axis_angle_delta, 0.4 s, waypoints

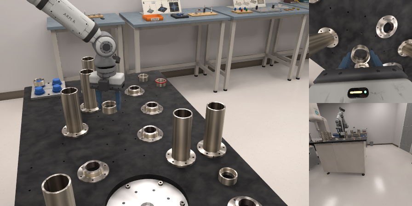R 23 -579 940, 0 0 -100, -55 -83 0, 55. Base. Camera -863 -377 1420, 81 -35 -46, -39 -92 -1

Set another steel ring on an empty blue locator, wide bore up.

position: 12.2 4.5 7.7; rotation: -0.05 -0.02 -1.00 0.5; gripper: 4.6
base: 0.0 0.0 0.0
